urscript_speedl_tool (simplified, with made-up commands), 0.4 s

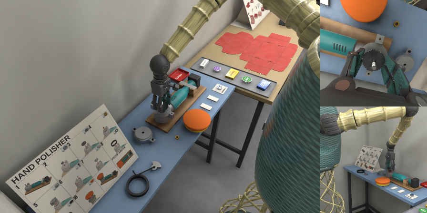R -24 809 827, 0 100 -1, -59 -1 -81, 57. Base. Camera 929, -3 71 71, 100 4 0

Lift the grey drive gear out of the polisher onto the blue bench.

speedl(in_tool([0.001, 0.003, -0.075, 0.00, 0.00, 0.00]), a=5)
rq_move(148)
set_base([0.000, 0.000, 0.000])
